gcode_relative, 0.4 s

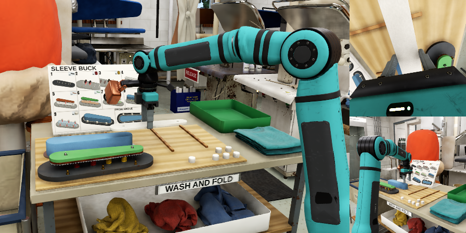R 751 -14 109, 0 -1 -100, -86 50 0, 56. Base. Camera -37 863 490, 58 -76 -29, -79 -61 4

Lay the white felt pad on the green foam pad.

G91 G1 X2.1 Y97.1 Z-0.3 A0.0 B0.0 C0.0 S48.1
